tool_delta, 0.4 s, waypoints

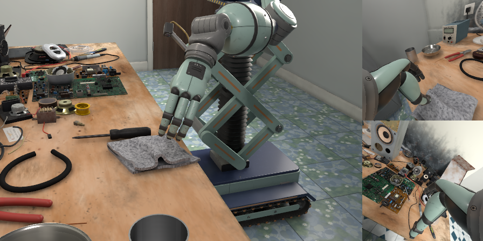R -217 126 1420, 0 100 0, -95 0 -30, 96, tips 15 -12 123, 21 106 124, 4 106 125, -13 107 122. L -20 310 676, -34 94 -5, 4 7 100, 48, tips 15 -15 125, 21 -78 125, 4 -79 125, -13 -79 122. Camera 404, 1 41 91, 100 -2 0

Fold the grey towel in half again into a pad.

R500500500 L507498515508512471501t500500500i500500500m500500500r500500500
